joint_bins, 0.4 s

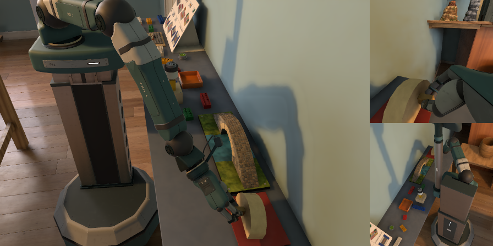R joints -40 74 73 -21 52, 600 507 873, 1 63 -78, 100 3 3, 11, tips 15 33 124, 20 59 125, 5 59 125. Torso joints 761. Base. Camera 1085 321 1565, -78 7 -62, 9 100 1

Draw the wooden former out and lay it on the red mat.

122 144 116 108 148 0 128 128 128 128 128 128 128 128 128 128 128 128 128
